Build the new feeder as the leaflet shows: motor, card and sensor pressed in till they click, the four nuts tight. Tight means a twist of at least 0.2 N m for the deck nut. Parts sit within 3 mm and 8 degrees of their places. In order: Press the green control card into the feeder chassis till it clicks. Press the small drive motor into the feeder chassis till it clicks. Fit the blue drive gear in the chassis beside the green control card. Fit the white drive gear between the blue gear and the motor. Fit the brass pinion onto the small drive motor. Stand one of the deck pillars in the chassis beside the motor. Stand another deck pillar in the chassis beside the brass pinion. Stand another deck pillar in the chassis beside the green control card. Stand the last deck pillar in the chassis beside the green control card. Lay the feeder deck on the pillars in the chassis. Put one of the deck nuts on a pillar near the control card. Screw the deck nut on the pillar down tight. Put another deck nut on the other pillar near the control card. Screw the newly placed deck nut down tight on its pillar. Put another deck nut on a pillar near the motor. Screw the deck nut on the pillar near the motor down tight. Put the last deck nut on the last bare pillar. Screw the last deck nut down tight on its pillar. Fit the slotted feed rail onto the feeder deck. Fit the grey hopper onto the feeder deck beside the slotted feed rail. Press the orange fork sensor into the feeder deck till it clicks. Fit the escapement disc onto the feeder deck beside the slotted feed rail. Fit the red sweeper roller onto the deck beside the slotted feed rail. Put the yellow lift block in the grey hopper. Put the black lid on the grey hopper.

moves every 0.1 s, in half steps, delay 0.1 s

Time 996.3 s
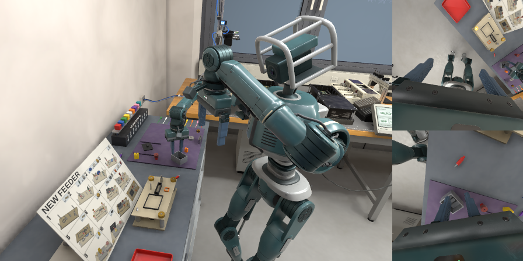C528 R487678513502600500407502463033e518612581 L520588406500600501461499592110e565568361

R506508595502528500500
R511508596502528500500
R513508597500528500500
R517508597500526500500
R518508594500526500500
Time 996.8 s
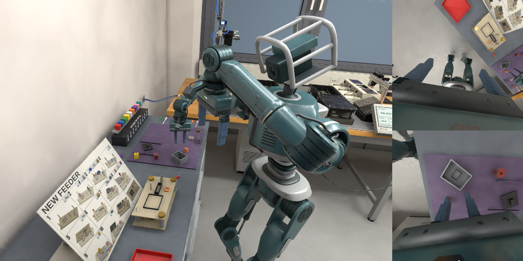C528 R489680539502600500401502488033e535596591 L520588406500600501461499592110e565568361

R520508594500526500500e555456510
R524508593500524500500e552464506
R528508592502524500500
R532508592502524500500
R534508591500524500500
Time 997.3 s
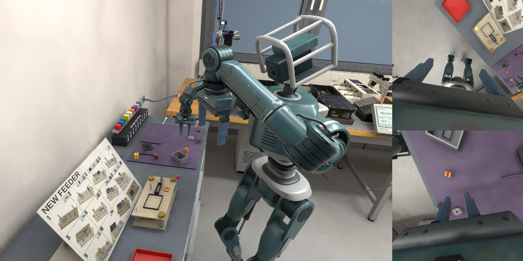C528 R496682567502600500401502514033e549584593 L520589406500600501460499592110e565568361

R536508589500524500500
R537508586500522500500
R540508588502522500500
R540508588502522500500e533496500
R540508588500522500500
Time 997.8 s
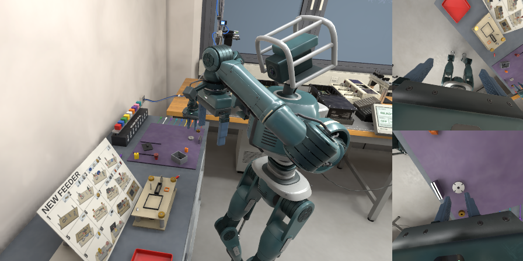C528 R506684591502600500406502535033e559577592 L520588406500600501461499592110e565568361

R539508584500520500500
R535508577500520500500
R528514562500516500500
R523522546502512500500
R514526530
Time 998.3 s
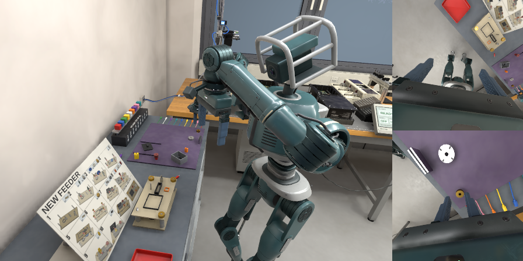C528 R516688611502600499414502551033e565579593 L520588406500600501461499592110e565568361

R507526515500504500500
R503520504500502500500
R502512500
R500506500
hold
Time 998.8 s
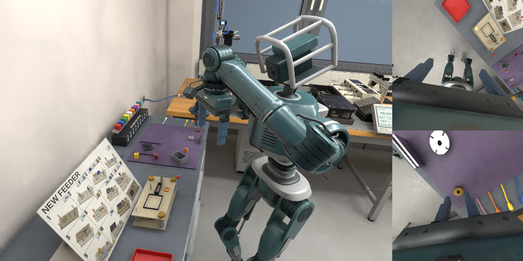C528 R517693613502600499415502553033e563582594 L520588406500600501461499592110e565568361

R500502500
hold
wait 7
R500502500
R498506498
R496514499
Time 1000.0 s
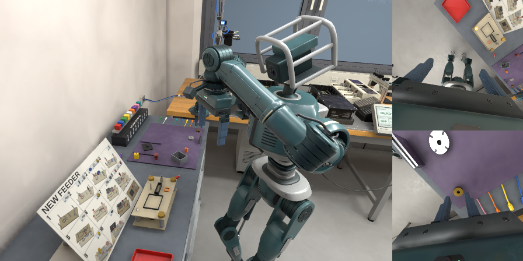C528 R517693614502600499415502553033e563582594 L520588406500600501461499592110e565568361

R496520499
R496522499
R498522498
R498520498
R500516500
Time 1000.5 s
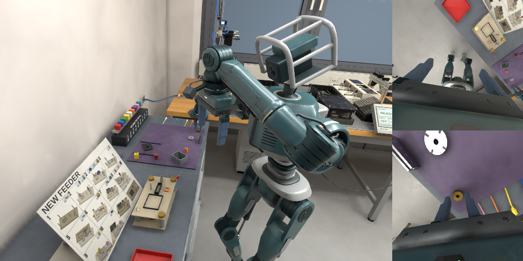C528 R516698613502600499415502553033e560585595 L520588406500600501461499592110e565568361

R502512502
R500510500
hold
hold
R500502500
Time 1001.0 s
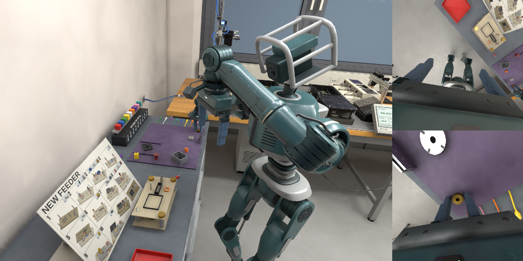C528 R516701613502600499415502553033e558587595 L520588406500600501461499592110e565568361

R502502500500500500467
hold
hold
hold
hold
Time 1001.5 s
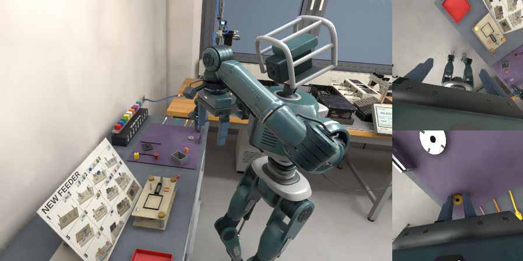C528 R516702613502600499415502553023e558587595 L520588406500600501461499592110e565568361

hold
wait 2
R500488500e512498500
R498472500
R497452496500498500500
R496438489500496500500
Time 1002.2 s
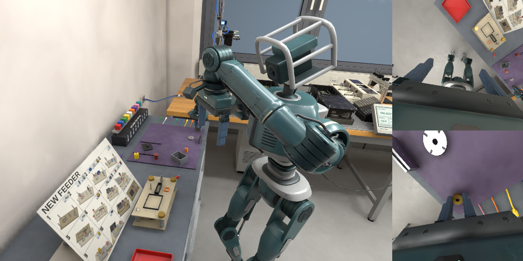C528 R516698613502600499415502553023e560586595 L520588406500600501461499592110e565568361

R484442462500486500500
R471456434500474500500
R462472420500468500500
R459482414498466498500e484498499
R456488411498466498500e480508502
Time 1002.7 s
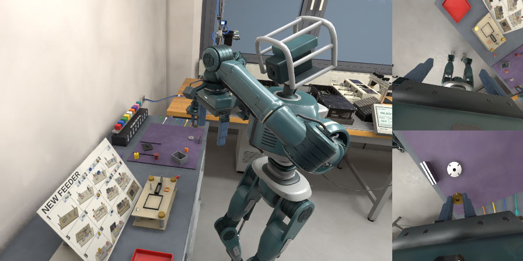C528 R510686599502600500406502535023e563577592 L520588406500600501461499592110e565568361

R456488411500464500500
R458488408500464500500
R460486408498466500500
R460488408498466500500
R460490408500466500500
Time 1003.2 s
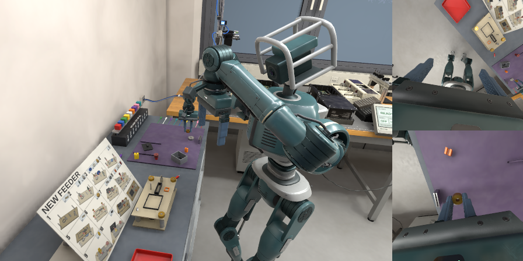C528 R499682574502600500400502503023e555580593 L520588406500600501461499592110e565568361

R461490406500464500500
R463490405498464500500
R466490407498466500500
R467490406498466500500
R469490406500466500500
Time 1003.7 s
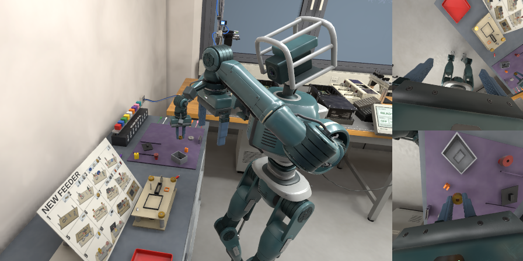C528 R489679549502600500405502470023e542590593 L520588406500600501461499592110e565568361

R469490404500466500500
R471492404500468500500
R473492401498466500500
R473492403498466502500e430558453
R475492405500468502500e430552444
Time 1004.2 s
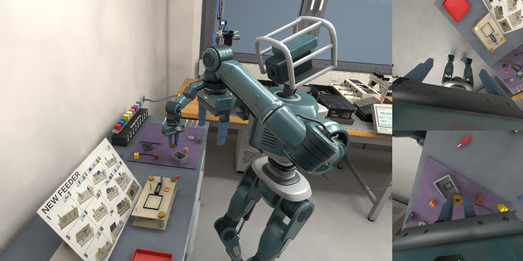C528 R481677523502600500419502442023e524607586 L520588406500600501461499592110e565568361

R477494405500468500500e430548436
R477496403500466500500
R475494401498466500500
R477494405498468500500
R477494405500468500500
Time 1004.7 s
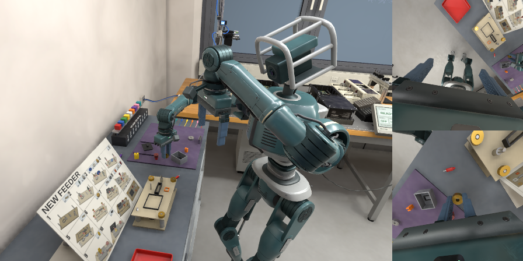C528 R475675500502600501438502421023e505620568 L520589406500600501461499592110e565568361

R477494403500468502500
R475496403498470502500
R475498403498470500500
R473498405500470500500
R473496403500470502500
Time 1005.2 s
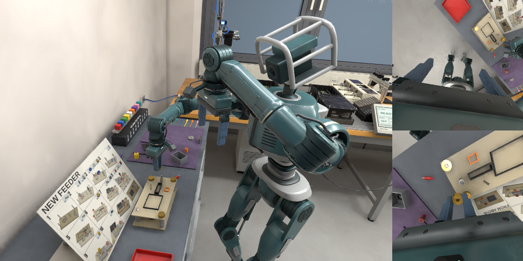C528 R468674471502600501466502406023e493625545 L520588406500600501461499592110e565568361

R473498403498472502500
R471502404498472500500
R471504406498474500500
R473504405498474502500
R475504411498476502500
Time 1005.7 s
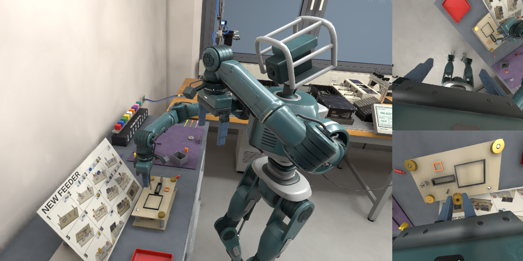C528 R460674446501600501492501400023e488624517 L520588406500600501461499592110e565568361

R477502423500480500500
R480504437500484500500
R482508449498486502500
R487512466498490502500
R494514481
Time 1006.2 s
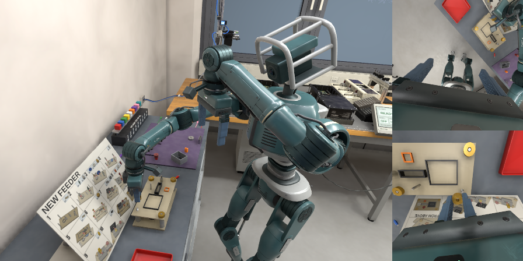C528 R455676428501600501509501400023e492620493 L520588406500600501461499592110e565568361

R496512491
R499508494
R500504498
hold
hold
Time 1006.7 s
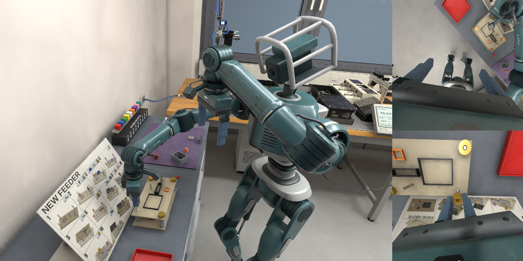C528 R454678426500600501510501400023e494620489 L520588406500600501461499592110e565568361

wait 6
R500504500
R500508500
R502510498
R502510498
R502510500
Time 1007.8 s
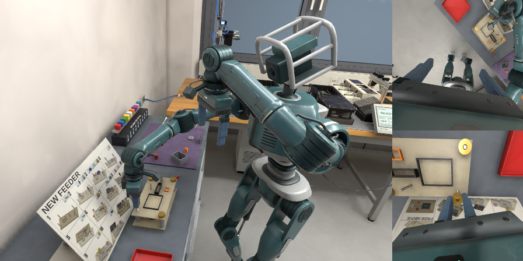C528 R454680425500600501510501400023e494621488 L520588406500600501461499592110e565568361

R500510500
R500510500
R502510498
R502508498
R500506500
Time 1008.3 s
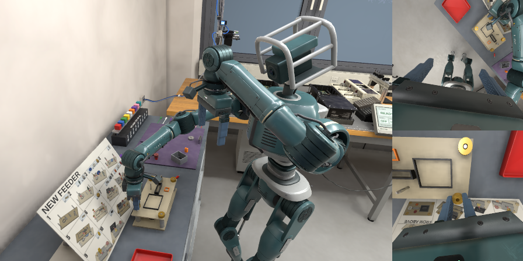C528 R455683425500600501510501400023e494622488 L520588406500600501461499592110e565568361

R498506500
R500506500
R502506500
R500506500
R500508500
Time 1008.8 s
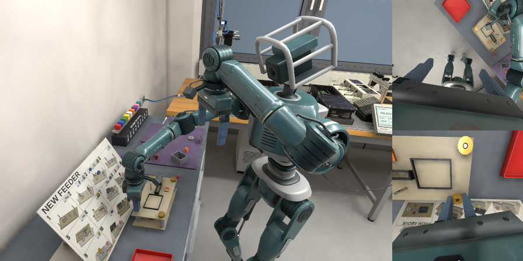C528 R455684425500600501510501400023e495622487 L520588406500600501461499592110e565568361

R500508500
R500508500
R500508500
R500500500
hold
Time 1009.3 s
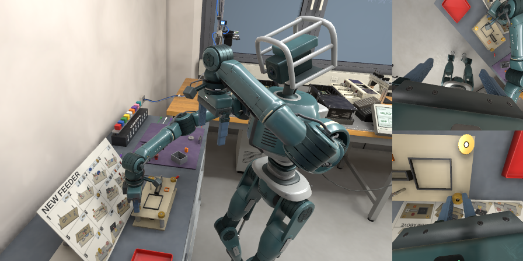C528 R455686425500600501510501400023e495623487 L520588406500600501461499592110e565568361

hold
hold
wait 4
R500502498500508500500
R500504498500542500500
R500504500500578500500
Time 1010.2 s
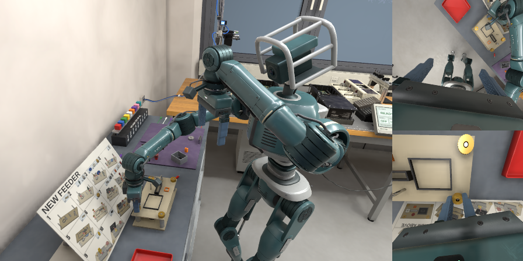C528 R455686425500600501508501400023e495623487 L520588406500600501461499592110e565568361

R500504500500594500500
R500504500500596500500
R500504500500596500500
R500504500500598500500
R500504500500598498500
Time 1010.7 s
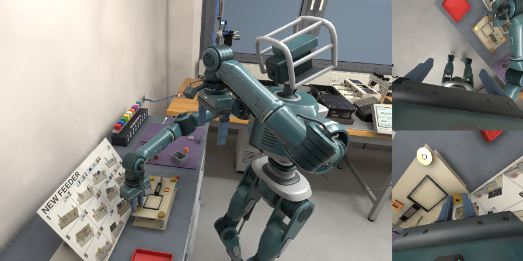C528 R455686425501600501434501425023e495624487 L520588406500600501461499592110e565568361

R500504500500596498500
R500504500502596500500
R500502500502596500500
R500504500500596500500
R500504500500596500500
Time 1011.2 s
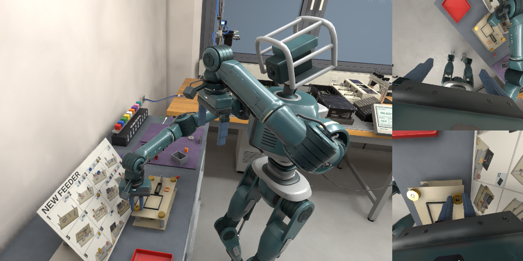C528 R454686424502600500400502496023e496624487 L520588406500600501461499592110e565568361

R502504500502598498500
R502502500502598498500
R502504500500596500500
R502504500500596500500
R502504500500596498500
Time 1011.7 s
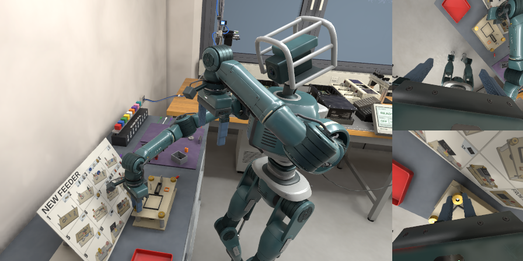C528 R453686424501600499442502581023e496625487 L520588406500600501461499592110e565568361

R502502500500574498500
R502502500500536500500
hold
hold
R500500500500500500500
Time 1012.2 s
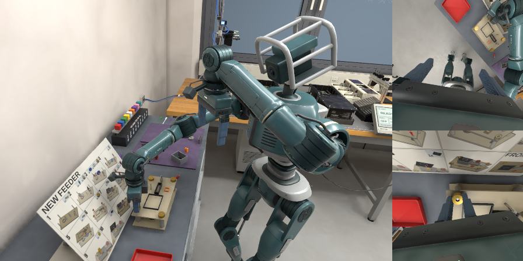C528 R453686425500600498490502599023e496626487 L520588406500600501461499592110e565568361

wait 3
R500500500500500500514
R500500500500500500508
hold
hold
R500500500500496500500
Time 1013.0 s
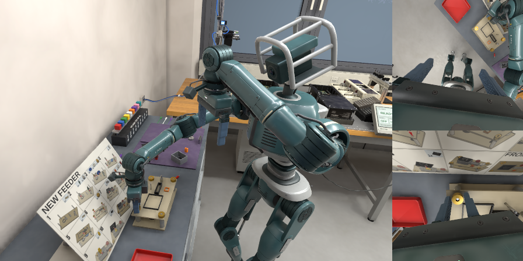C528 R453686425500600498491502600031e496626487 L520588406500600501461499592110e565568361

R500500500500464500500
R500502500500422500500
R500502500500400500500
R500500500500396500500
R500500500500396500500
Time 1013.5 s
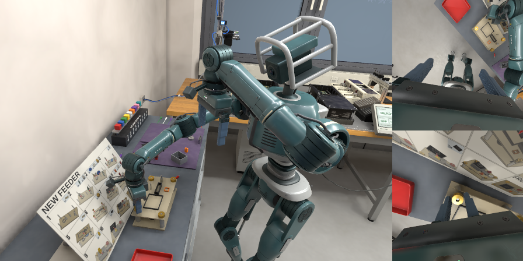C528 R453686424501600499446502584031e496625487 L520588406500600501461499592110e565568361

R500500500500394500500
R500500500500394500500
R500498500500394500500
R500500500500394500500
R500500498498396498500
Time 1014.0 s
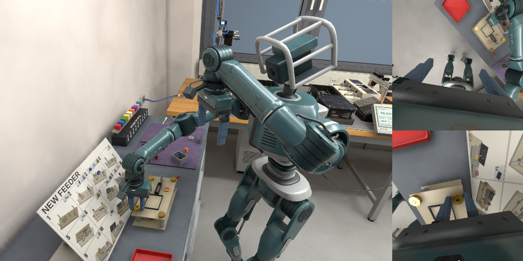C528 R454686424502600500400502501031e495624487 L520588406500600501461499592110e565568361

R498500500498396498500
R500498500500394500500
R500500500500394502500
R500500500500396500500
R500500502500396500500
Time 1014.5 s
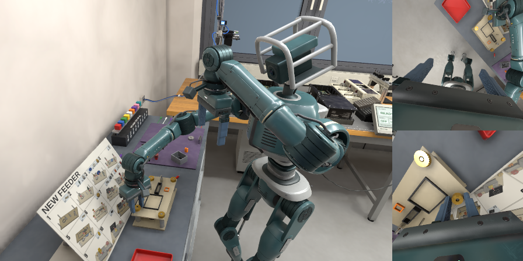C528 R455686424501600501443502418031e495622487 L520588406500600501461499592110e565568361

R500498500500398500500
R500498500500430500500
R500500500500470500500
hold
R500502500500502498487
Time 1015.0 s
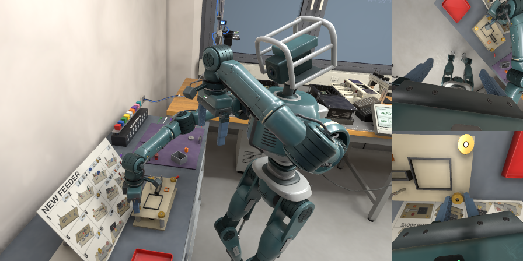C528 R454686425500600501511501401031e495621487 L520588406500600501461499592110e565568361

hold
R500500500500500500500
hold
R500500500500502500500
R500500500500536500500
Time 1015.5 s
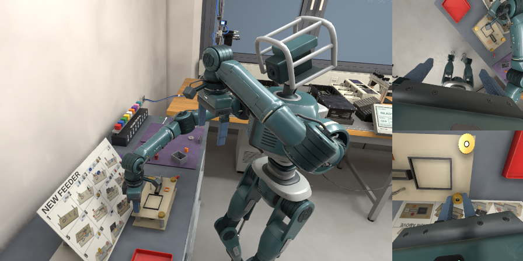C528 R454686425501600501510501401023e495621487 L520588406500600501461499592110e565568361

R500500500500578500500e502510502
R500500500500598500500
R500500500500604500500
R500500500500606500500
R500500500502606500500
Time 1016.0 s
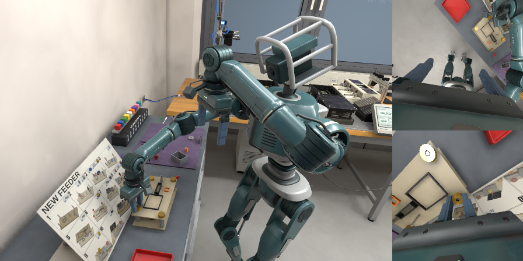C528 R454686425501600501439501421023e495623487 L520588406500600501461499592110e565568361

R500500498502606500500
R500500498502606500500
R500500498500604500500
R500500498500604500500
R500500498500606500500
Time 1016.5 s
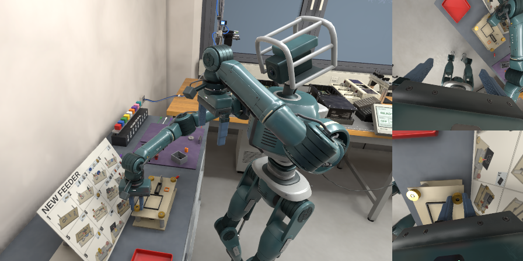C528 R454686424502600500400502507023e496623487 L520588406500600501461499592110e565568361

R500500498500606500500
R500500498500604500500
R500500498500606500500
R500500498500606500500e506510497
R500500498502604500515e505510495
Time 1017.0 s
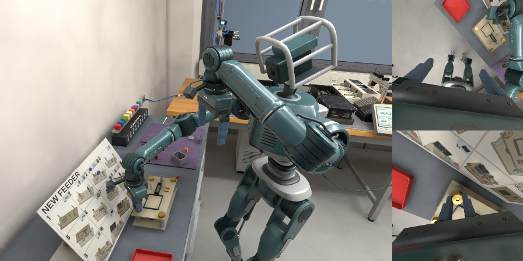C528 R453686424502600498442502582023e496624487 L520588406500600501461499592110e565568361

R500500500500570500508e504504497 Le504496501
R500500500500530500500e502502500
hold
R500500500500496500500
R500500500500464500500
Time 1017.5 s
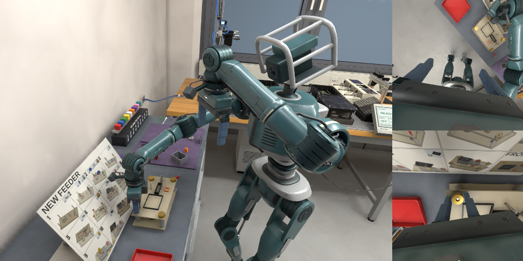C528 R453686424501600498490502600031e497626486 L520589406500600501460499592110e566567361

R500500500500422500500
R500500500500400500500
R500500500500394500500
R500500500498394500500
R500500500498396500500
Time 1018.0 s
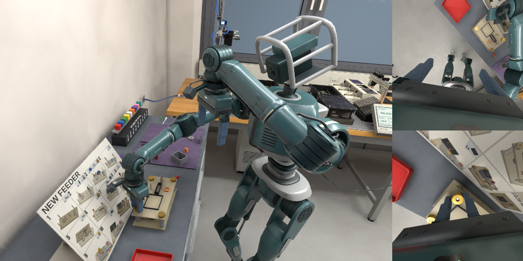C528 R453686424502600499423502564031e496624486 L520588406500600501460499592110e566567361

R500500500500396500500
R500500500500394500500
R500500500500394500500
R500500500498396500500
R500500500498394500500
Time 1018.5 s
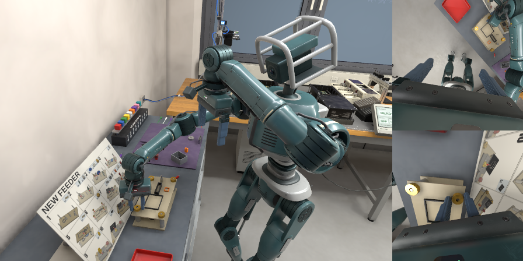C528 R454686424502600501404502473031e496623487 L520588406500600501461499592110e566567361

R500498500500394500500
R498498500500394500500
R500500500500396500500
R500500500500394500500
R500500500500398500500
